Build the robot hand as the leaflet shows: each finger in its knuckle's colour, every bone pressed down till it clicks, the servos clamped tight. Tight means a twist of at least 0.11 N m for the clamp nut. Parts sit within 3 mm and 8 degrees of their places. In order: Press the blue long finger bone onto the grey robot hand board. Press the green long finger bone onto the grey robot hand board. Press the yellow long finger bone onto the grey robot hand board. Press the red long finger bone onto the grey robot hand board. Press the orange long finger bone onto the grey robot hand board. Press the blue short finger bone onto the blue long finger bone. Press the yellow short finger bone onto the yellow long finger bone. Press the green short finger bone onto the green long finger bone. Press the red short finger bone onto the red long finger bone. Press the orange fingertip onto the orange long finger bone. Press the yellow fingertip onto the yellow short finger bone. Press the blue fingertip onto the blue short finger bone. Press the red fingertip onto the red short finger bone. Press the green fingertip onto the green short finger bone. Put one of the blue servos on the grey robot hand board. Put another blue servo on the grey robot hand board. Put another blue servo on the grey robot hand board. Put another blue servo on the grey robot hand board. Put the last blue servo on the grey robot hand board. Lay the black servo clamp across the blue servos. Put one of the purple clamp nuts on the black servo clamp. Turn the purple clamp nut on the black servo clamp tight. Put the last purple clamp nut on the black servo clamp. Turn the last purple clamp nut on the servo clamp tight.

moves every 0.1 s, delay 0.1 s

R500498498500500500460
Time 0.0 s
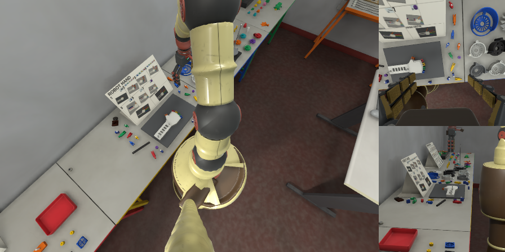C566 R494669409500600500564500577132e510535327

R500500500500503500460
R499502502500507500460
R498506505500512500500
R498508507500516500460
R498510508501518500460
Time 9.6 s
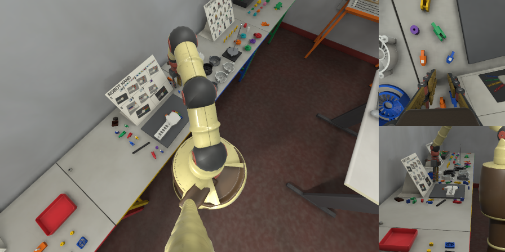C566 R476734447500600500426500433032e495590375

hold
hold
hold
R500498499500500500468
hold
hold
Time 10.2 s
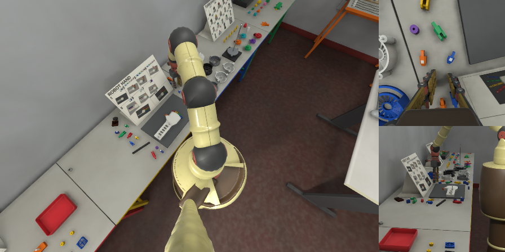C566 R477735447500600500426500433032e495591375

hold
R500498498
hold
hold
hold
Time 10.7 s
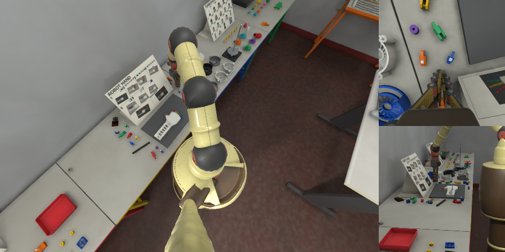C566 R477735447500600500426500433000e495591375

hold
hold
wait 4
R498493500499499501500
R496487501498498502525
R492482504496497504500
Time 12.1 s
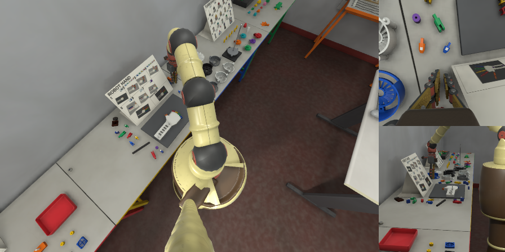C566 R469728452492599489434487426015e495593378

R484497508496494505500
R490497505
R495498501499499502500
R498497500
hold
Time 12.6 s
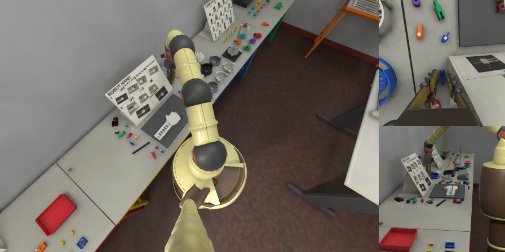C566 R463727455487598483440479423025e493601380

hold
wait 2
R500500498
R500502498
R499504497
R499504497
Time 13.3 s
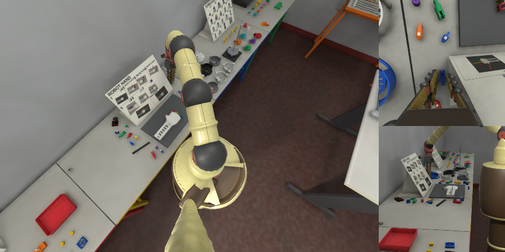C566 R463728455487598483440479423025e494602381

R499504497
R499503498
R499502498
R499501498
R499502498
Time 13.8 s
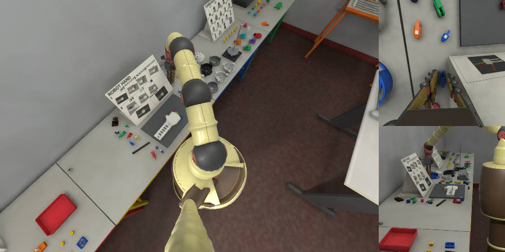C566 R462731454487598483440479423025e493604381

R499503498
R500503498
R500503497
R500503497
hold
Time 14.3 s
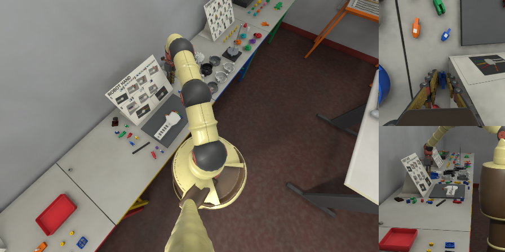C566 R462733454487598483440479423025e493605381

hold
R500498499
hold
hold
R500498498500500500475
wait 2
R501498499
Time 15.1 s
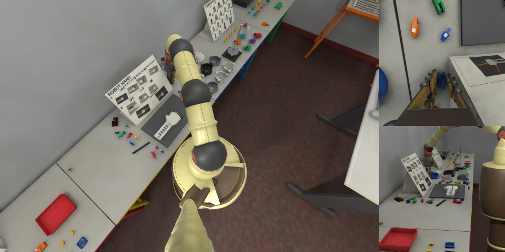C566 R461734454487598483440479423025e493606381

hold
hold
hold
hold
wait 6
R502490499
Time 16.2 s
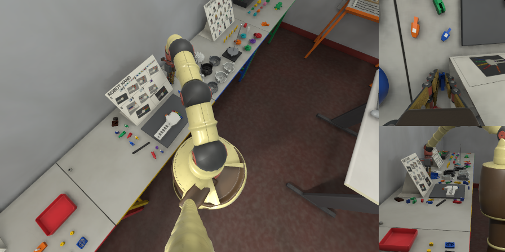C566 R462734454487598483440479423018e493606382

R505482498
R512475493
R519476484
R523479477
R524484473500498499500
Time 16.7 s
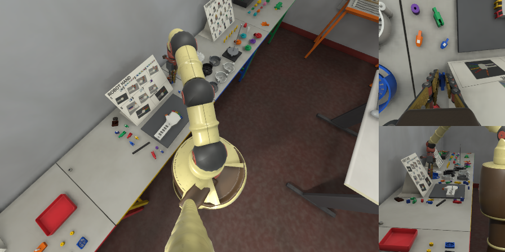C566 R467726450487598484440479423018e495597379

R522488470500494499500
R520491467500490499500
R516494466501486499500
R513497467501483499500
R511498468501481499500
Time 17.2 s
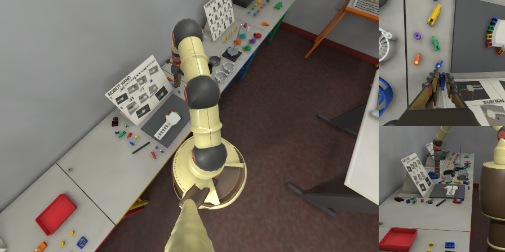C566 R477722435490598484453481414018e500582372

R511499468501480499500
R511498469501480499500
R511499468500480499500
R510498469500480499500
R510499468500480499500
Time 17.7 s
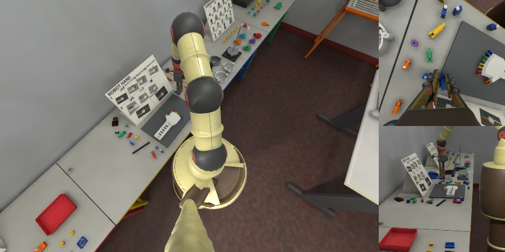C566 R482722420497599483485483403018e500574366

R510499469500480499500
R511500468499481499500
R510499469499481499500
R511499469499480499500
R510499469499480499500
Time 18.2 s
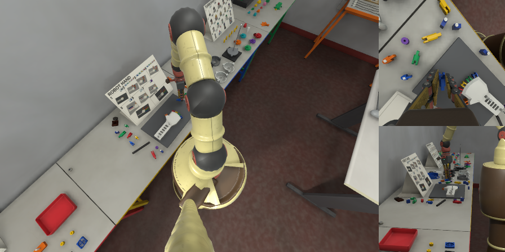C566 R487722405504598483518483403018e499568360

R511499468498481499500
R510499468498481499500
R510500468498481500500
R510502467498482500500
R509504466498485499500
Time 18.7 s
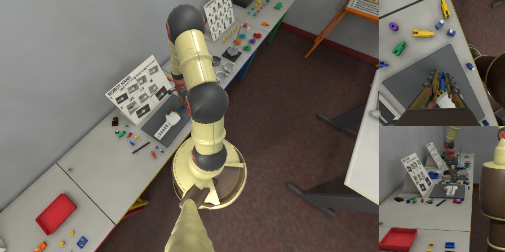C566 R492723390510598483549480415018e498563355

R506505472498491499500
R503505481
R502503491
hold
R500498499
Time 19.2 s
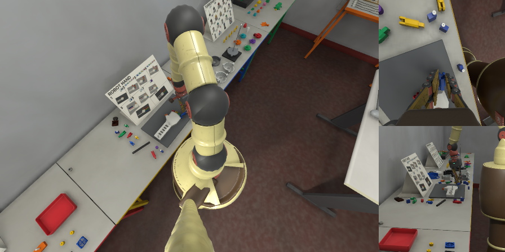C566 R494726381513598483558478422018e498562353

hold
hold
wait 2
R499500498
R498500497501501500500
R497501496
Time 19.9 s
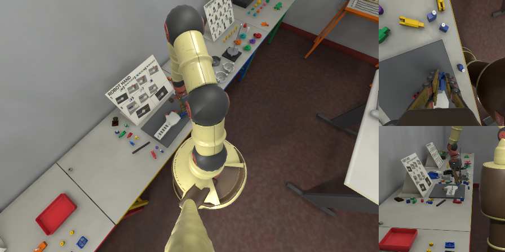C566 R494726381513598483558478421018e497562352

R496501495501501501500
R497501495500501501500
R498500496
R499499498
hold
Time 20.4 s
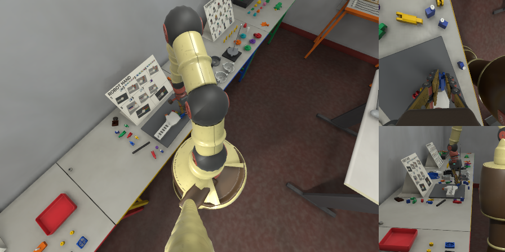C566 R493727379512598483557479420018e497563352

hold
R500499499
hold
R499500499
R499500499
R499501499
R499501499
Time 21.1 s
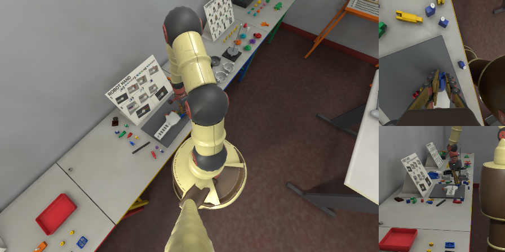C566 R492728379512598483557479420018e496563353

R500501499
R500498499
hold
hold
hold
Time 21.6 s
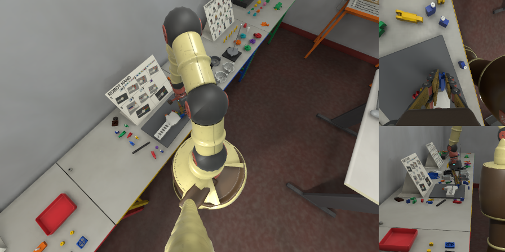C566 R492728379512598483557479420018e496564353

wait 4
R501498499
hold
hold
R500499499
R500500499
R500501499
R501501499
R501502499
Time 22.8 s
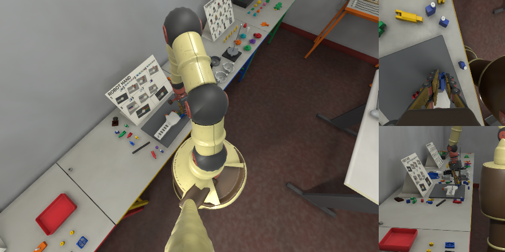C566 R492728379512598483557479420018e496564353

R500498499
hold
hold
hold
hold
hold
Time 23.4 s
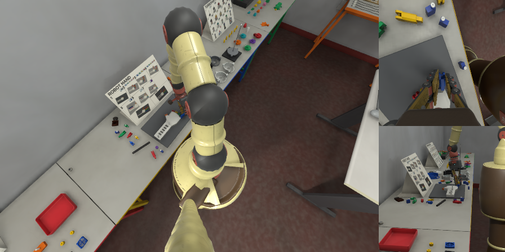C566 R492728379512598483557479420018e496564353

hold
hold
R501498499
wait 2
R500500499
R500501499
hold
R500500499
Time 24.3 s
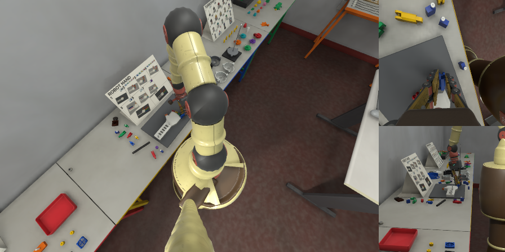C566 R493729379512598483557479420018e496564353

R500501499
R500501499
R500501499
R500500499
R500501499
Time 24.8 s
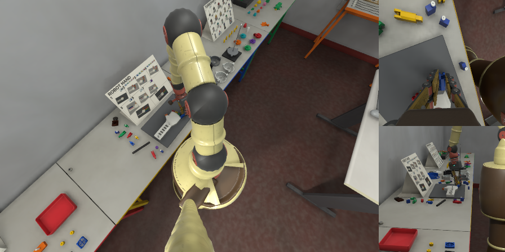C566 R493730379512598483557479420018e496565354

R500501499
R501501499
R501501499
R500501499
R500501499
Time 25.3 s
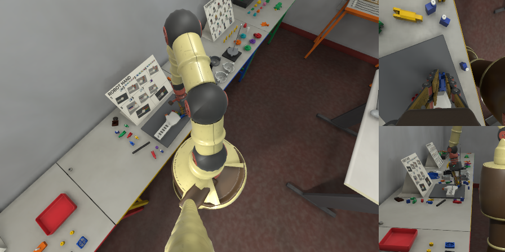C566 R493731380512598483557479420018e496566355

hold
R500498499
hold
hold
hold
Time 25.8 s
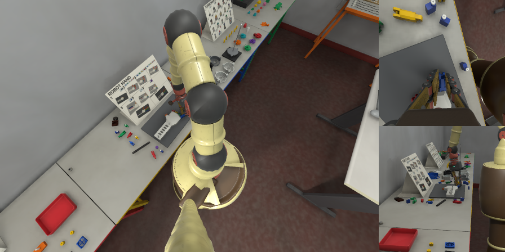C566 R493731379512598483557479420018e496566355

hold
hold
hold
hold
hold
R500497499
hold
R500498499
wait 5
R500498499500500500515
R500498499500500500509
hold
hold
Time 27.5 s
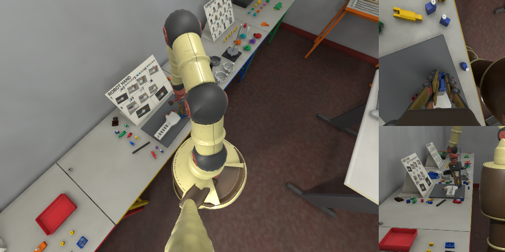C566 R493731379512598483557479420020e496566354

hold
hold
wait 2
R499489500
R497479501
R489468501502499501500
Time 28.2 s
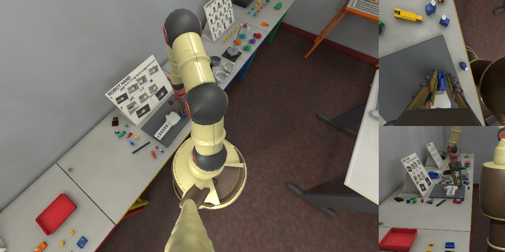C566 R492729379512598483557479420027e496565354

R480467497503499502500
R469473492504497503500
R462483487505496504500
R457488485506496505500
R456488486506496506500
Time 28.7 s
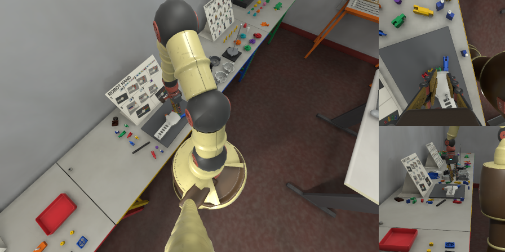C566 R479717377508599490561487422027e493555343

R456488486506495506500
R457488485506495505500
R456490485504496504500
R456492486502497503500
R456494486500497502500
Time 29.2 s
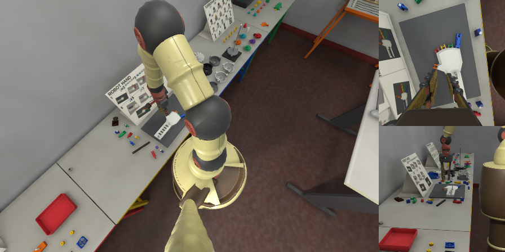C566 R457712371502600500567499426027e485550332

R456495487500497501500
R456493487500497501500
R457492487
R457491487499498501500
R458492486499497501500
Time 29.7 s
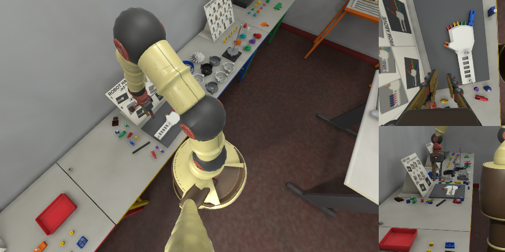C566 R435709364501600501570500429027e475550325

R457493486499497501500
R459494486500497501500
R469496489
R481497493500498501500
R492498497
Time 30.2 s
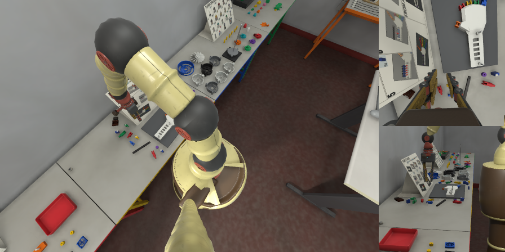C566 R416706358501600501574500432027e466552321

hold
hold
R502499500
hold
hold
hold
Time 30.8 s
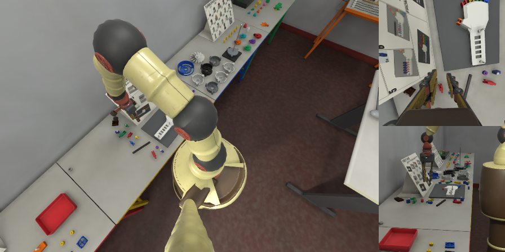C566 R414706357500600501574500433027e465553320

hold
hold
R503498502
hold
hold
R501499500
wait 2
R494502496500500500505
